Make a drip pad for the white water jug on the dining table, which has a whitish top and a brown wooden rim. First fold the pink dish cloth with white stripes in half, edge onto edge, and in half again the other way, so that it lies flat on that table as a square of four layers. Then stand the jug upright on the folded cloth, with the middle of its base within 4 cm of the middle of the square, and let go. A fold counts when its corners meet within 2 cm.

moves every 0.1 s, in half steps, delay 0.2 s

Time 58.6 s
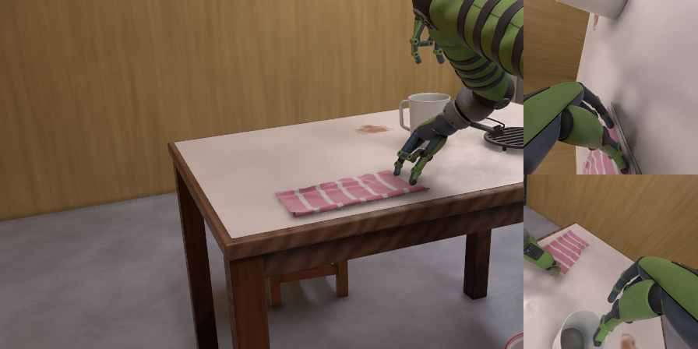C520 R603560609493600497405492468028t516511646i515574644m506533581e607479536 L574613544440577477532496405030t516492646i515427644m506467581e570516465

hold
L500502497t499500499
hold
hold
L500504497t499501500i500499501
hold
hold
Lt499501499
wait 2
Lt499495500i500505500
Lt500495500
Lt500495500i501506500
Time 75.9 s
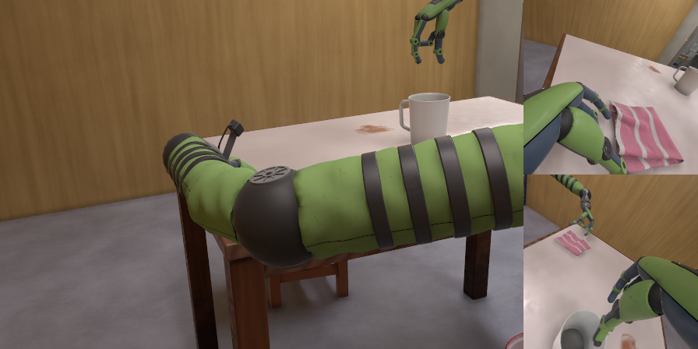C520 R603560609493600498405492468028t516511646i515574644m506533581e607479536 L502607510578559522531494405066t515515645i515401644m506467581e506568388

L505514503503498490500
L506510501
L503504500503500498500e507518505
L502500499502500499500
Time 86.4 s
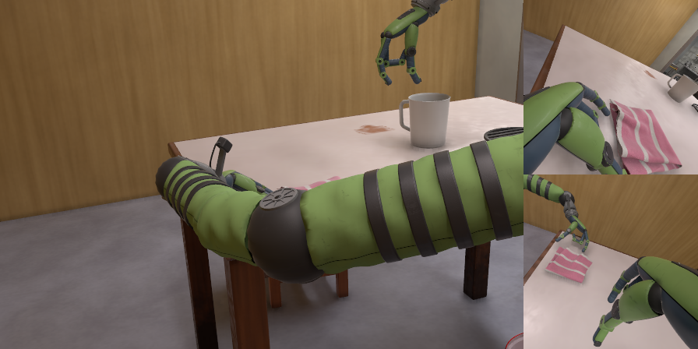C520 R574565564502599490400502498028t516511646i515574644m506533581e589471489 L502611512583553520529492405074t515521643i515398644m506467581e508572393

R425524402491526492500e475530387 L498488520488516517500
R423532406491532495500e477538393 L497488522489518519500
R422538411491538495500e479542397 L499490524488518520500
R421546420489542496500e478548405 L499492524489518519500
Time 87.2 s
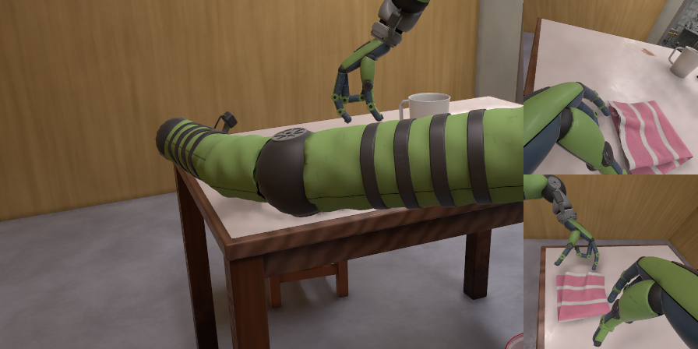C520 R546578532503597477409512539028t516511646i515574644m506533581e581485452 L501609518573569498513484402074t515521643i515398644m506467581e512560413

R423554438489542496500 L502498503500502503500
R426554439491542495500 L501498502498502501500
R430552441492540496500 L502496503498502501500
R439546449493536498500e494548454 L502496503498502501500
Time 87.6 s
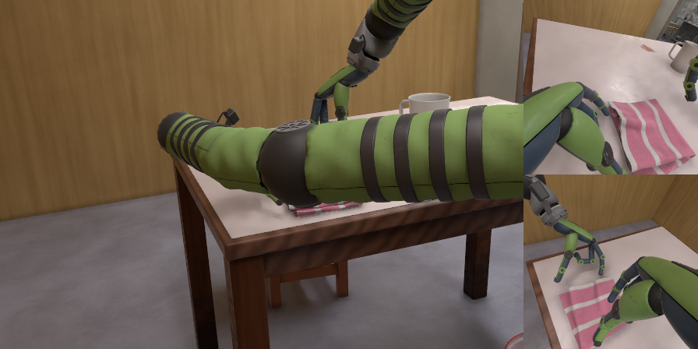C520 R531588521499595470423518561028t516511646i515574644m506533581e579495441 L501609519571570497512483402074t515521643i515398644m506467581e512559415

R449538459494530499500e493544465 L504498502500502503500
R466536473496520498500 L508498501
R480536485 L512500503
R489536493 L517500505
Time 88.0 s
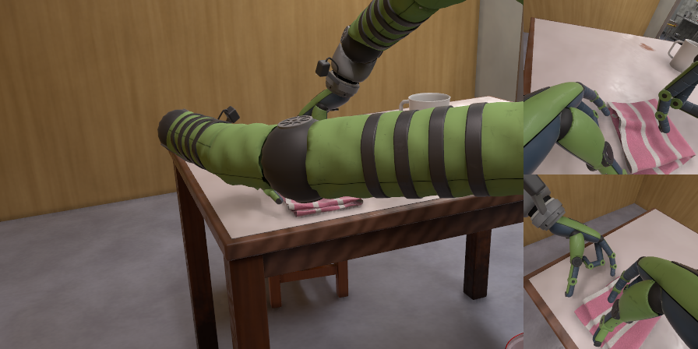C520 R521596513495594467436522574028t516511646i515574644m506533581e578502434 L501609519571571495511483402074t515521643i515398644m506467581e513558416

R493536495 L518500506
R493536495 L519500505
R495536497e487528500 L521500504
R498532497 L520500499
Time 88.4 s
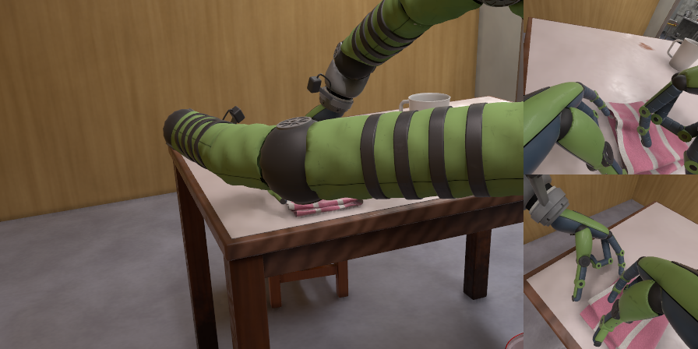C520 R519603512495594467437522574028t516511646i515574644m506533581e576506434 L504609520570571495511483402074t515521643i515398644m506467581e512558415

R499526498 L518500496
R502518499
R502514499 L508500497
hold
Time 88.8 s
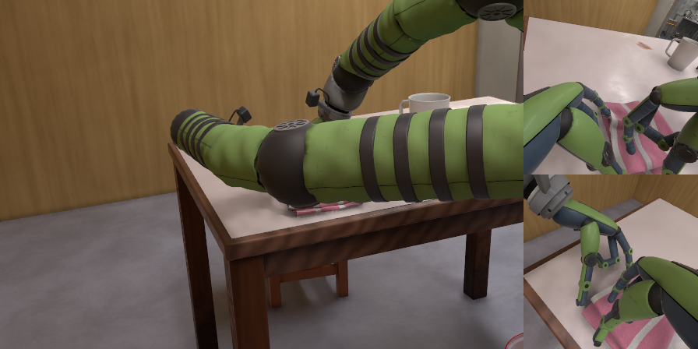C520 R518608511495594467437522574028t516511646i515574644m506533581e575509434 L506610520570571495511483402074t515521643i515398644m506467581e511559413

hold
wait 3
R502498503
R502500503 L502498503
R502500503
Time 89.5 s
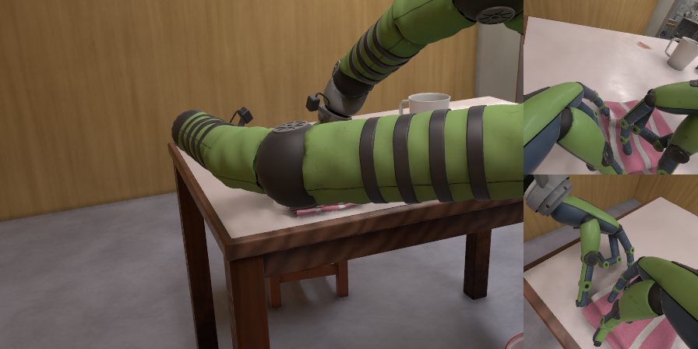C520 R518609511495594467437522574028t516511646i515574644m506533581e574510434 L507610520570571495511483402074t515521643i515398644m506467581e511559413

hold
R503498500
hold
hold
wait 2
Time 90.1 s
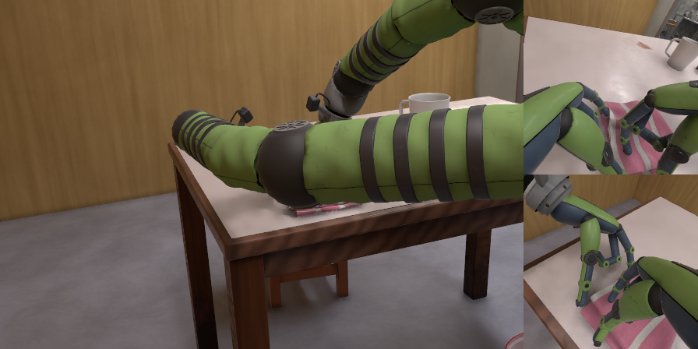C520 R519609511495594467437522574028t516511646i515574644m506533581e574510434 L507610520570571495511483402074t515521643i515398644m506467581e511559413

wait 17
R503500500 L503498498
R503504500 L503500495
R503506500 L503502495
L505504496
hold
hold
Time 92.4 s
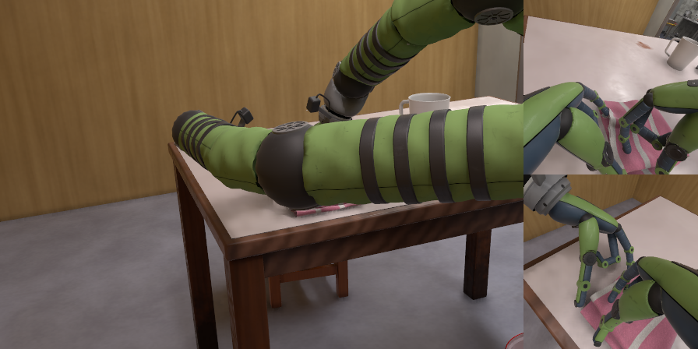C520 R519610511495594467437522574028t516511646i515574644m506533581e574510434 L507610519570571495511483402074t515521643i515398644m506467581e511559412

hold
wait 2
R500502500
R500504500 L502500499
hold
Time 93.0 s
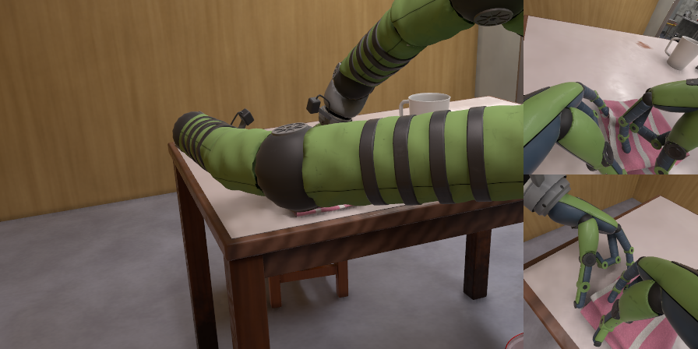C520 R519610511495594467437522574028t516511646i515574644m506533581e574511434 L507611519570571496511483402074t515521643i515398644m506467581e511559412

R503500500i500499500
Li499500500
Ri500500499
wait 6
Ri500500501
hold
hold
hold
hold
Ri500501500
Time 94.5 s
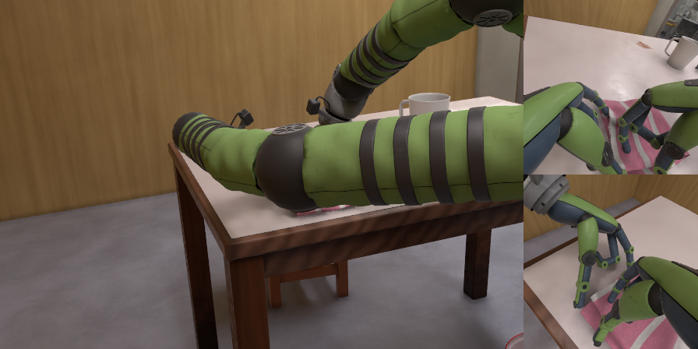C520 R519611512494594467437522574027t516511646i515573644m506533581e574511435 L507611519570571496511483402074t515521643i514398643m506467581e511559412

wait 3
Li498500499
hold
R503500500
R503502500
hold
R503502500 L501500502i500500501
R502502499 L501500504
Ri499501500 L501500507
L500500510
L500500513
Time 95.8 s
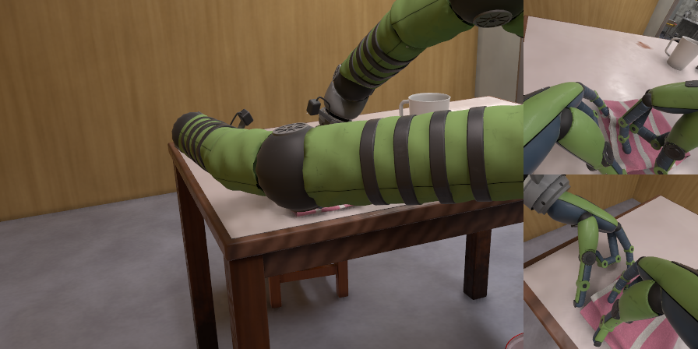C520 R519611512494594467437522574027t516511646i515573644m506533581e574511435 L506611520570571496511484402073t515521643i515399644m506467581e511559413

R503502500 L500500516
L498500517
L498498514i499497499
L499498511i499496499
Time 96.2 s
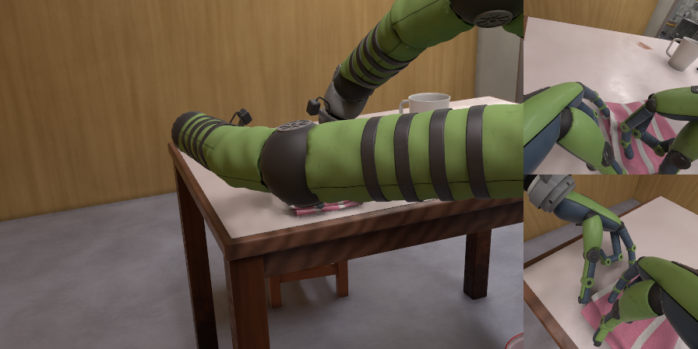C520 R518611512494594467437522574027t516511646i515573643m506533581e574511435 L506611522570571496511484402073t515521643i515400644m506467581e513559416

hold
Ri500502501 Li499496499
Li499497500
hold
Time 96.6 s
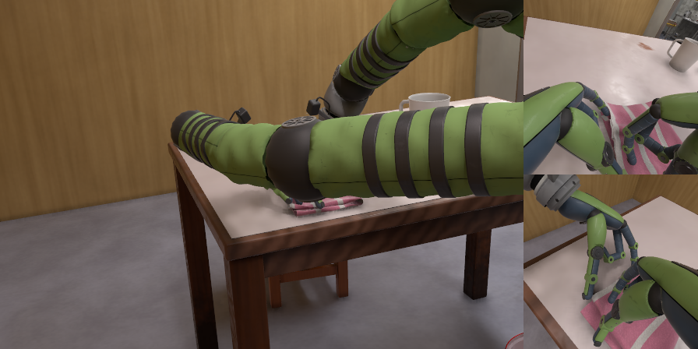C520 R518611512494594467437522574027t516511646i515573643m506533581e574511435 L505611523570571495511483402074t515521643i515397643m506467581e514559419

hold
Li500501500
hold
L502492499
L500486497
Ri500503501 L503486490i501501500
L505490483
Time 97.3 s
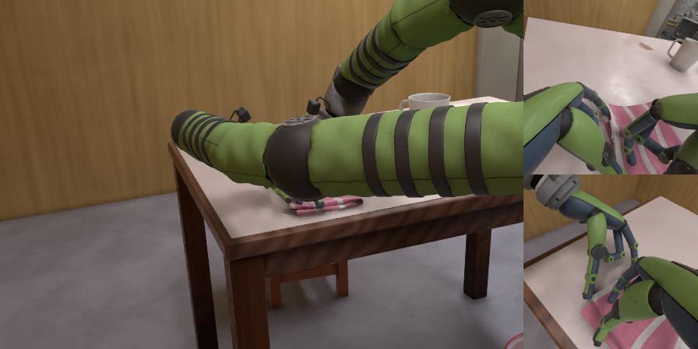C520 R518611512494594467437522574027t516511646i515573644m506533581e574511435 L505610523570571495511483402074t515521643i514396644m506467581e514558419

L507498479
L506502482
L506506488
L505508493
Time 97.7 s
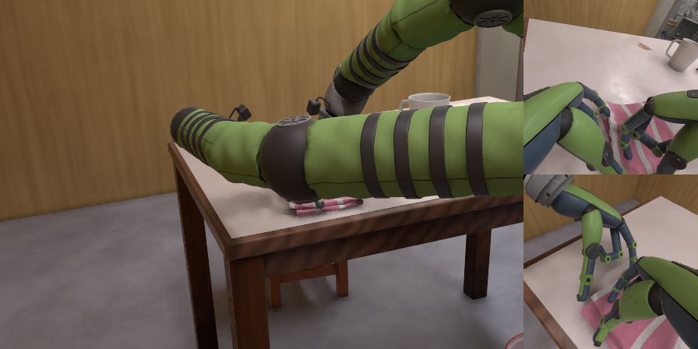C520 R519611512494594467437522574027t516511646i515573644m506533581e574511435 L506609520570571495511483402074t515521643i515397644m506467581e512558414

hold
Ri500503500
L501500504
L501500507
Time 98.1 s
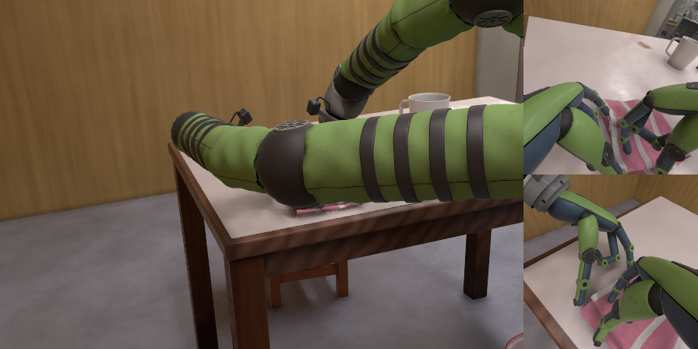C520 R519611512494594467437522575027t516511646i515573644m506533581e574511435 L506611519570571495511483402074t515521643i515397644m506467581e511559413

L499498508
L499498508
Li499500500
L502500503
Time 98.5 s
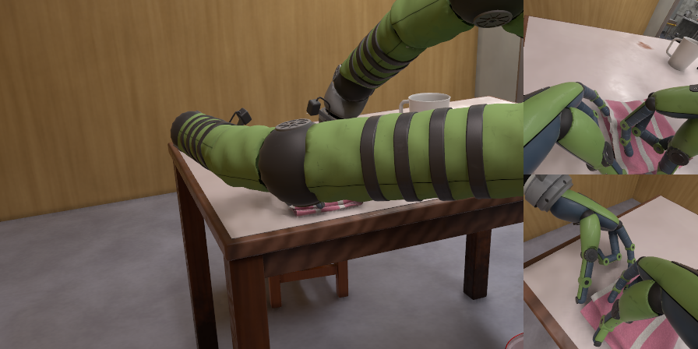C520 R519611512494594467437522574027t516511646i515573643m506533581e574511435 L506611521570571496511483402074t515521643i516398644m506467581e512559415

hold
Ri499503501
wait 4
Ri500503502
hold
hold
Ri500503501 Li500499501
hold
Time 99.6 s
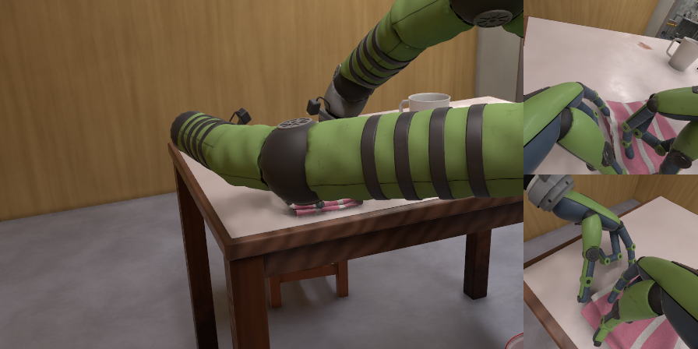C520 R519611512494594468437522575027t516511646i515573645m506533581e574511435 L506611521570571496511483402074t515521643i515398644m506467581e512559415

Ri500503500
hold
L503500500i500499499
L503502500
L503504500i499499499
R503500495i499504501
R505500493
R506502488
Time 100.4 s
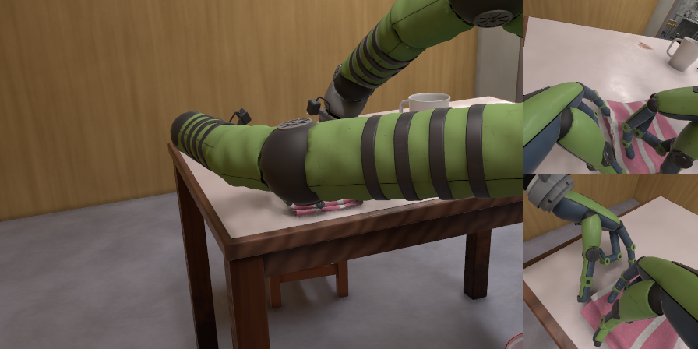C520 R519611512494594467437522575027t516511646i515573644m506533581e574511434 L506611521570571496511484402074t515521643i516398644m506467581e512559416

R506502485i500502500
R508504481
R508504478i500499500e506506485 Li498498500
R508504478i500498500e506506485
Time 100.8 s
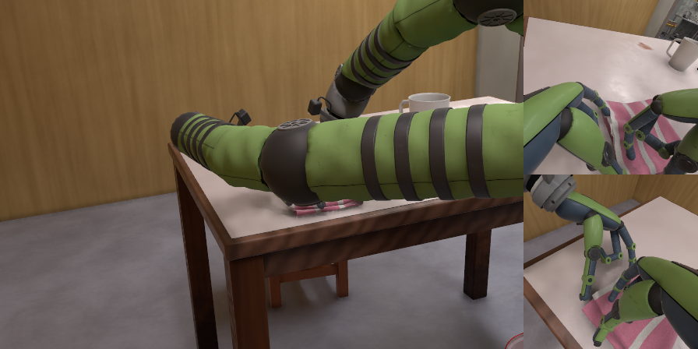C520 R519611510494594468437522575029t516511646i515577644m506533581e575510433 L506611521570571496511484402073t515521643i516398644m506467581e512559415

R508504478i500497500e506506485
R508504481i501496500
R506502482 Li498497499
R504502486i501496500
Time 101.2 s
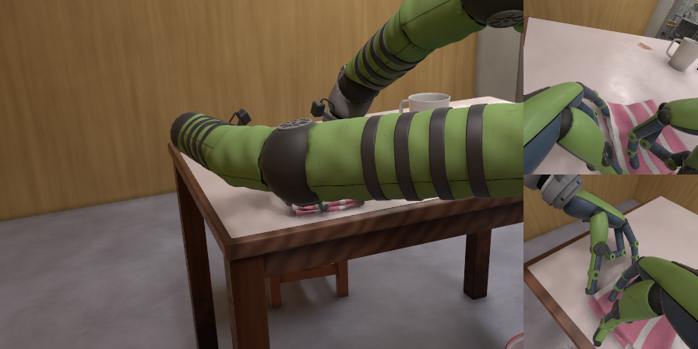C520 R520611507494595468437521575029t516511646i515576644m506533581e577511430 L506611521570571496511484402073t515521643i515398644m506467581e512559415

hold
R503502495i500497500
hold
hold
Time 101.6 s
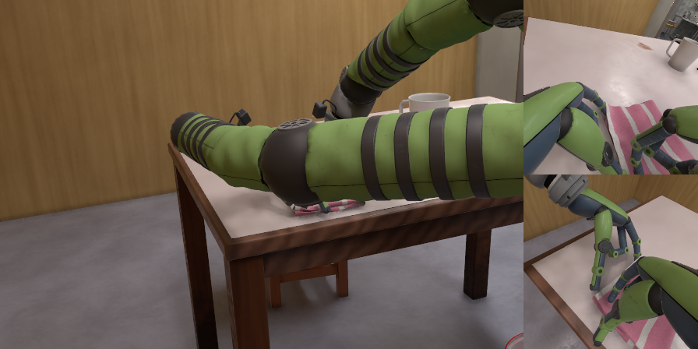C520 R521611505494594468437522575028t516511646i515574644m506533581e577511429 L506611521570571496511484402074t515521643i515398644m506467581e512559415

Li498497500
hold
hold
hold
hold
hold
hold
hold
hold
hold
Li498496499
Ri499500500
hold
hold
hold
hold
hold
hold
Ri501500500
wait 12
Ri499500500
hold
hold
hold
hold
hold
hold
Ri501500500 L502498499
L500494500
L496492501
L488494502i499497500
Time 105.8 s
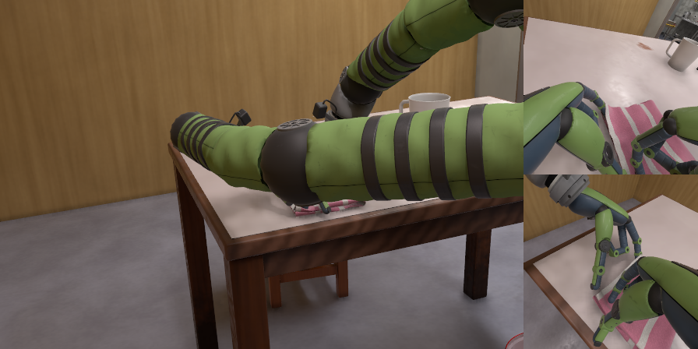C520 R521611505494594467437522574027t516511646i515573643m506533581e577511429 L506611521570571496510484402074t515521643i515397644m506467581e512559415

L481496502i500498500
L474498500i501501500
R502498499 L470496498i501503500
R502492499 L469492496i501503500
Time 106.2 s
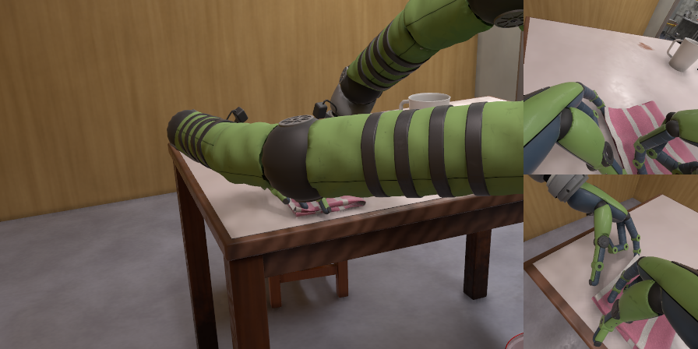C520 R521611505494594467437522574027t516511646i516573643m506533581e577511429 L503610521570571496511483402076t515521643i514394643m506467581e514558419

R502480499i499500501 L469480489
R503464500 L476464483
R515444503 L484444470e482482471
R530428509e523456497 L493426462
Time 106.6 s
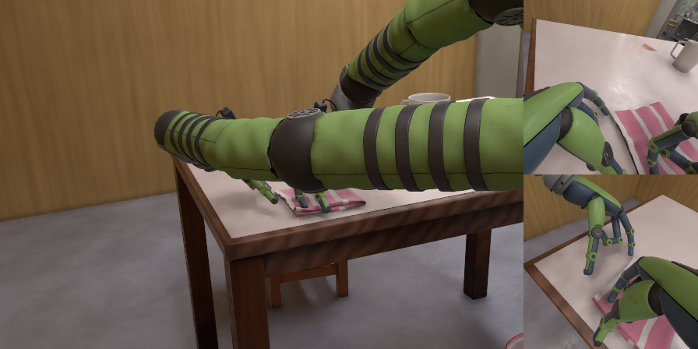C520 R521609505494594467437522574027t516511646i515573644m506533581e578509429 L497609520571571495511483402074t515521643i515397643m506467581e515556422

R551418516e530448499 L501416456
R566418522e532444502 L508412455
R575428524e531446506 L512426460
R574444523e523456507 L512442467
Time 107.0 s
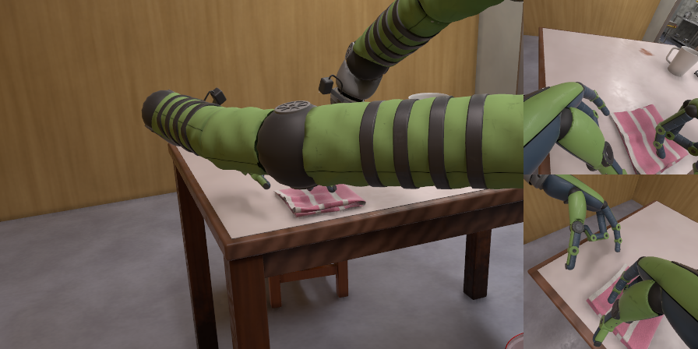C520 R527597507494594467437522575027t516511646i515573644m506533581e584499428 L495596514570571496511483402074t515521643i515397643m506467581e509551411

R551468516 L508466481
R527486509
hold
R503498500
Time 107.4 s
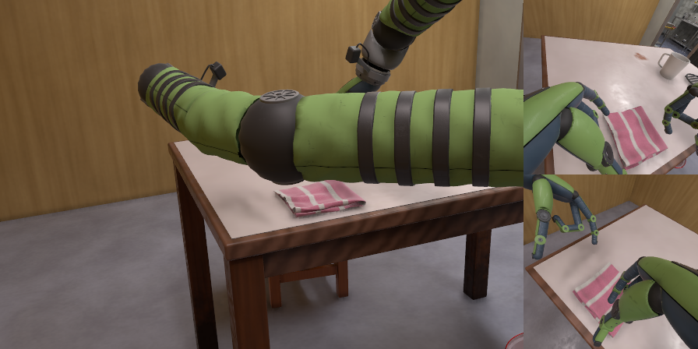C520 R538588510494594467437522574027t516511646i515573644m506533581e587493428 L497586509570571496511483402074t515521643i515397643m506467581e507547404

hold
hold
hold
hold
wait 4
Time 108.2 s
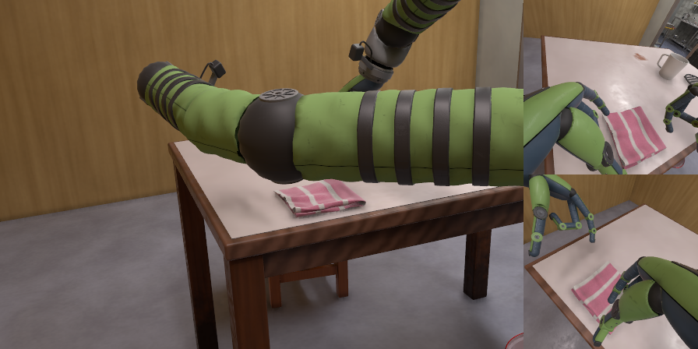C520 R538588510495594467437522574027t516511646i515573644m506533581e587493429 L497586509570571495511483402074t515521643i515397643m506467581e507547404

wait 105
Ri501501500
Rt498492500i501508501m500501507
Rt499484500i504520501m499510531
Rt499470497i506530500m498537554
Rt500471495i507528498m501561551
Rm503558530
Rt500488496m500543509
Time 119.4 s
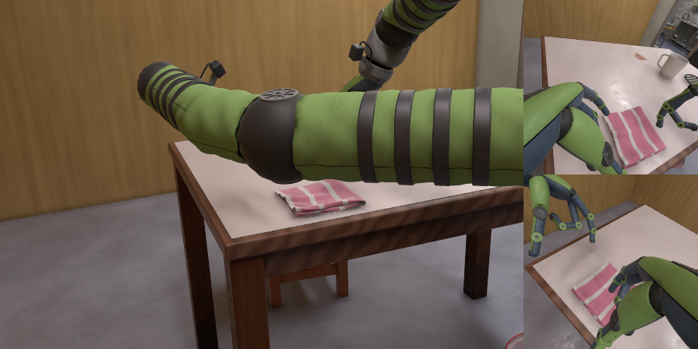C520 R538588510495594467437522574085t515484645i521604645m506565635e587493428 L497586509570571495511483402074t515521643i515397643m506467581e507547404

Rm500523501
Rm499512500
hold
hold
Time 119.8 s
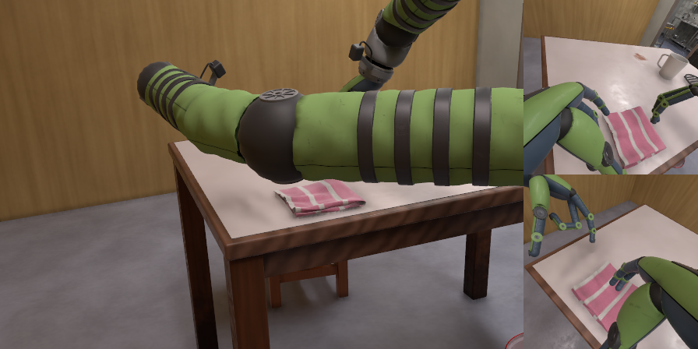C520 R538588510495594467437522574118t515473641i523610643m506610644e587493428 L497586509570571495511483402074t515521643i515397643m506467581e507547404

R515488519502492503500 L502496496
R528474539504484505500 L501494492500498503500
R544458565507474505500e489464560 L500490484499498506500
R554450577508468507500e488458576 L500488477500498510500
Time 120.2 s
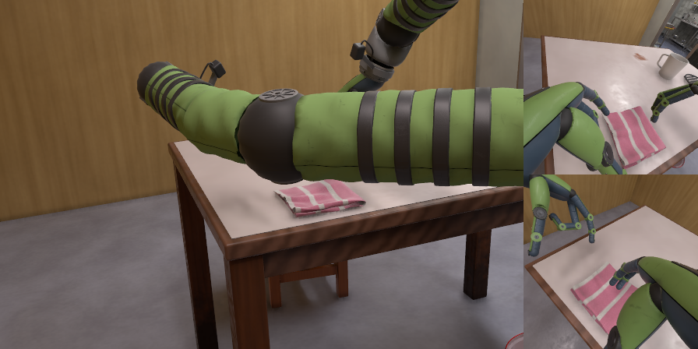C520 R540586513495595468434521572118t515472641i523610643m506610644e587491431 L497586508570571496511483402074t515521643i515397643m506467581e507547404

R560444588511464507500e490454587 L501486469500498513500
R561442590510464510500e496448595 L500482462498496514500
R561442590511464507500e500448600 L497478454498494517500
R564444590511464507500e504452604 L496476450499494518500
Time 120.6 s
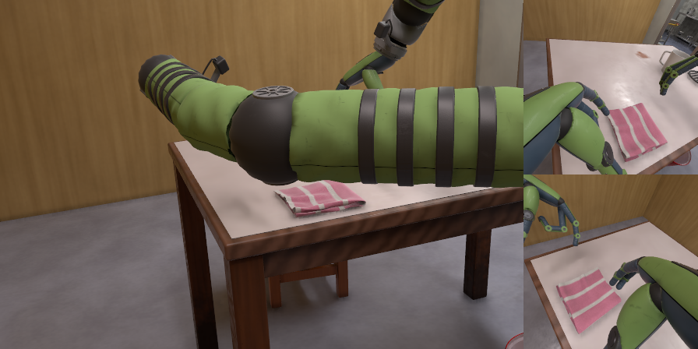C520 R549577528497596473419514558118t515472641i523610643m506610644e586483445 L496584503565576496514484402074t515521643i515397643m506467581e505544395

R566450593511464507500e507456609 L497474444501494520500
R566458596511464507500e509460615 L497472438500494523500
R563468593511464507500e513466617 L496472434499494524500
R562476588511462507500e516472617 L495470433499494524500
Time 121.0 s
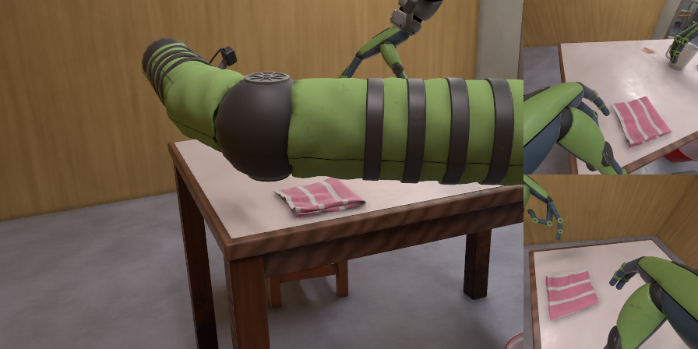C520 R560568545498598478408507539118t515472641i523610643m506610644e587474464 L494581494555583499520485403074t515521643i515397643m506467581e503537381

R561486587510462510500e519478618 L497470431497494525500
R562490588510460510500e522484621 L495468430498494527500
R564496590512460508500e526492623 L497470428498494527500
R566498593512460508500e528498623 L496470427500494526500
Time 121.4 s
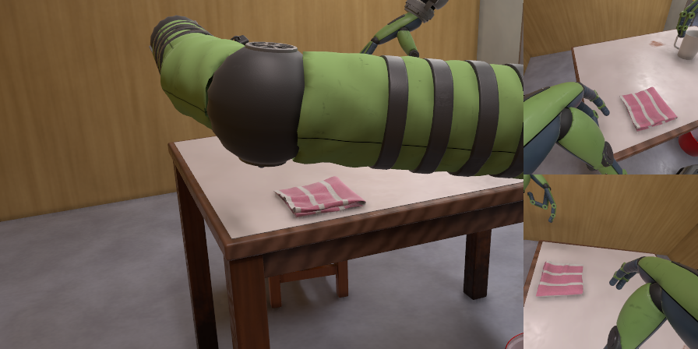C520 R571565561497599484401500516118t515472641i523610643m506610644e590470485 L493576481541591500526488404074t515521643i515397643m506467581e504527366

R567498595512462508500e533504622 L495470430499494524500
R566498593512462508500e535510618 L495470430499494524500
R558498579512460508500e534512601 L495472433497494525500
R548500567511460507500e530514586 L496474434499494524500
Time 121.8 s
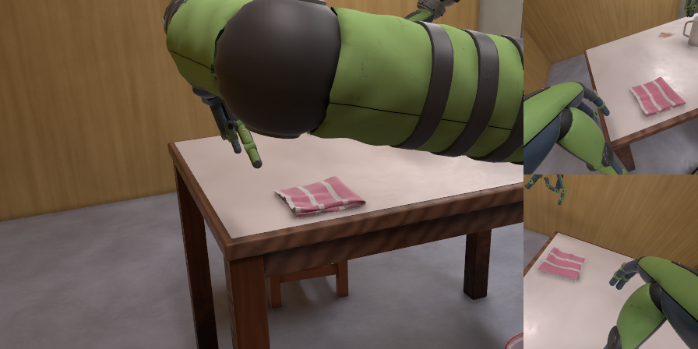C520 R582565578495599491401495491118t515472641i523610643m506610644e596470507 L491571469526597501531492405074t515521643i515397643m506467581e509517352

R543504558511464507500e525518577 L498476440499494521500
R544510562509470505500e522526577 L497478444499494521500
R550522573507482505500e520538584 L499480450498496520500
R556532583e518550590 L498480456498496517500e535458464
